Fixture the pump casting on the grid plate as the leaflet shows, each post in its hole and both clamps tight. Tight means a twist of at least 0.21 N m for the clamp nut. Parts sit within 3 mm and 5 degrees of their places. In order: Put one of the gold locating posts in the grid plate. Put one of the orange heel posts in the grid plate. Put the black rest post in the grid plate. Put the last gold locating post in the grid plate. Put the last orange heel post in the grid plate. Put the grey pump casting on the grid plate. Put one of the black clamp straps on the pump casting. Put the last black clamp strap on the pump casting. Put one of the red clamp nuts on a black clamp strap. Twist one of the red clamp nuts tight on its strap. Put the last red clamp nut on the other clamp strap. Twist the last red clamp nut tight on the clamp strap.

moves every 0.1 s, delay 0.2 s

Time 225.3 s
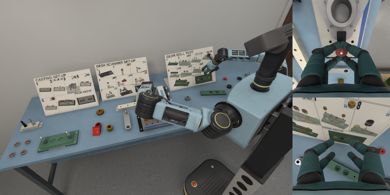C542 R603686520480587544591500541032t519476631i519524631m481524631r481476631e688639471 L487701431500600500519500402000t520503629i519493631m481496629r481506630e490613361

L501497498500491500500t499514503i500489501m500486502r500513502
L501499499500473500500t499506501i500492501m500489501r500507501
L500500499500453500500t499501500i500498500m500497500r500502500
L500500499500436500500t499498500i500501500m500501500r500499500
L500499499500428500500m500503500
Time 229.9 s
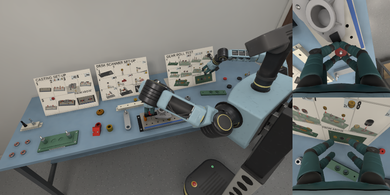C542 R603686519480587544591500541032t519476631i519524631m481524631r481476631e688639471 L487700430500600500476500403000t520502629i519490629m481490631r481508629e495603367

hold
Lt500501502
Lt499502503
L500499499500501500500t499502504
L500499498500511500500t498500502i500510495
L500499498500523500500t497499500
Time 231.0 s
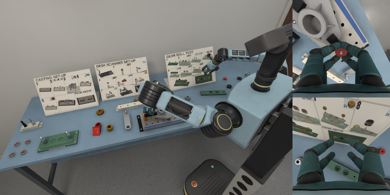C542 R603686520480587544591500541032t519476631i519524631m481524631r481476631e688639471 L487700431500600500444500417000t518506631i519492628m481490630r481508629e494604365

L500499498500572500500e494512495
L500499498500572501500
L500499498500572501500
L500499498500573501500
L501499498500573500500e496510497
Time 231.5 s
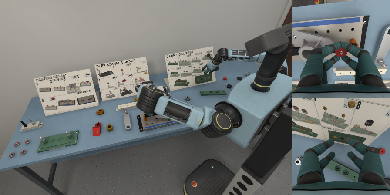C542 R603686520480587544591500541032t519476631i519524631m481524631r481476631e688639471 L487700431500600500400500498000t518506630i519493628m481490630r481508629e492609363

L500499498500573500500t500496498
L501499498500573500500t501494496
L500499498500573500500t500492495e500501501
L500498498500573500500t499490494
L500498498500572500500t498489495m500508497
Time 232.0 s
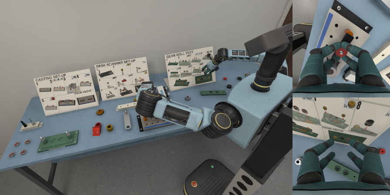C542 R603686520480587544591500541032t519476631i519524631m481524631r481476631e688639471 L487700431500600500442500582000t519506630i519493628m481491630r481509629e491612361

L501498498500573501500t497489495m500507497r500487494
L501498498500573501500e500500501
L501498498500573501500t498502501m500504498
L501498498500573500500t497504502
L501498498500573500500t496511505m500502499e501499502
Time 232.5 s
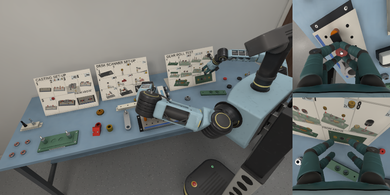C542 R603686520480587544591500541032t519476631i519524631m481524631r481476631e688639471 L487700431500600500535500594000t520502628i519491628m481494629r481509629e490612361

L501499498500573500500t495516505m500501499
L503499499500574500500t494521506m501500499
L504500499500574500500t493522506m500499500e501500503
L504501498499574500500e501500503
L502504496499574500500e500503503
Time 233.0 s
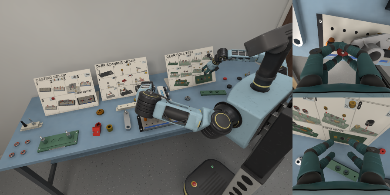C542 R603686519480587544591500541032t519476631i519524631m481524631r481476631e688639471 L486700431499600500597501524000t519500627i519491629m481496628r481512631e490612361

L500504497499573500500t505484496
L500504498499573499500t506482496
L500504498499569500500t505485495
L500504498499551500500t502486493
L500504498499530500500t501486492i500508496
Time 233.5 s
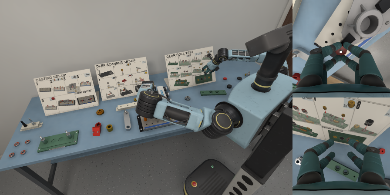C542 R604686519480587544591500541032t519476631i519524631m481524631r481476631e688639471 L487699431499600500574501432000t518509631i519494627m481493629r481505628e490612361

L500504498t499494497
Lt498499499i500509496
Lt498500500
Lt499500500i500509497
Lt499512502i500490504m500490503r500512504
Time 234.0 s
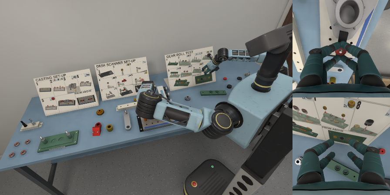C542 R604686519480587544591500541032t519476631i519524631m481524631r481476631e688639471 L487699430499600500537500407000t520504629i519492627m481492629r481505627e490613360

Lt499519501i500485504m500483503r500516504
Lt499519501i500482504m500482503r500518504
Lt500508500i500484503m500487501r500513502
Lt500499500i500494501m500498500r500505500
Li500501500m500503500r500501500
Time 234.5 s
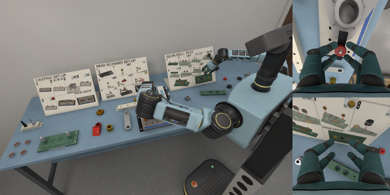C542 R604686519480587544591500541032t519476631i519524631m481524631r481476631e688639471 L487700430500600500536500407018t519519631i519485630m481482631r481515630e490613361

Lr500499500
Li500503499
Lr500499500
hold
hold
hold
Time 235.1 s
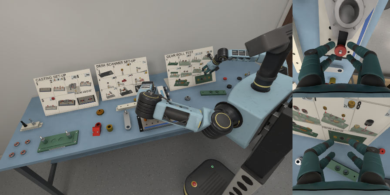C542 R603686519480587544591500541032t519476631i519524631m481524631r481476631e688639471 L487700430500600499537500407026t518521631i519479631m481478632r481522631e490613361

hold
hold
hold
L500498499
L500496499
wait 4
R513503503501499500500t500499500i500501500m500501500r500499500 L500491498t500502500i500498500m500498500r500502500
R527507507501498499500 L497483497501498501500
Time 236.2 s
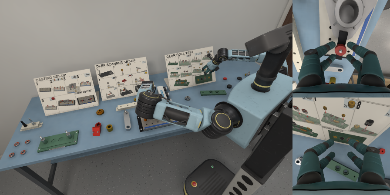C542 R603686519480587544591500541032t519476631i519524631m481524631r481476631e688639471 L487699430500600500537500407026t518521631i519479631m481478632r481521631e490613360

R544512512502495498500 L490479492503490504500
R555514516502493496500 L482480487506480508500
R562516518499491494500 L476485483510469512500
R564517520495490492500 L474489481514461514500e502482474
R563518520488490489500 L473493481517455515500
